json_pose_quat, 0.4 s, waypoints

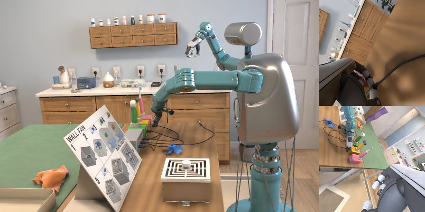R 460 -360 372, 12 -12 -99, 71 71 0, 16, tips 17 25 107, 17 69 108, 6 44 74. L 616 79 30, 34 5 -94, -14 99 0, 1, tips 17 -34 106, 21 -56 108, 7 -45 62. Base. Camera 115 1694 580, 27 -93 -25, -96 -26 -5
{"right": {"position": [0.460, -0.360, 0.372], "rotation": [0.079, 0.381, 0.920, -0.033], "gripper": 0.016, "thumb": [0.017, 0.025, 0.107], "index": [0.017, 0.069, 0.108], "middle": [0.006, 0.044, 0.074]}, "left": {"position": [0.616, 0.079, 0.030], "rotation": [0.176, -0.070, 0.982, 0.014], "gripper": 0.001, "thumb": [0.017, -0.034, 0.106], "index": [0.021, -0.056, 0.108], "middle": [0.007, -0.045, 0.062]}, "base": [0.000, 0.000, 0.000]}

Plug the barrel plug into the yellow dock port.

{"left": {"position": [0.618, 0.078, 0.030], "rotation": [0.173, -0.089, 0.981, 0.018], "gripper": 0.000, "thumb": [0.018, -0.042, 0.103], "index": [0.021, -0.048, 0.103]}}
